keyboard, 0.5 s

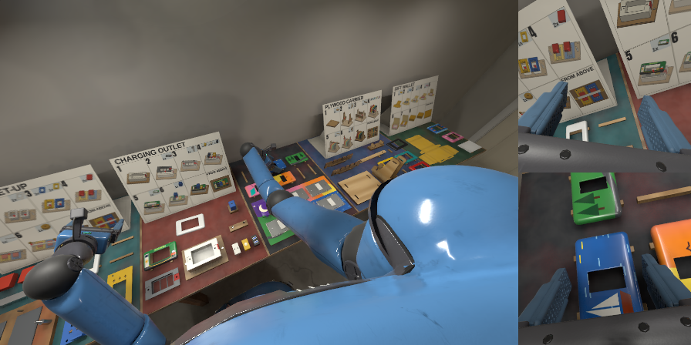R 88 706 648, 62 73 28, 41 0 -91, 86. L -487 508 222, -42 55 73, 85 51 11, 86. Base. Camera 728, 0 77 64, 100 0 0

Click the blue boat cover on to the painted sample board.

R> x30
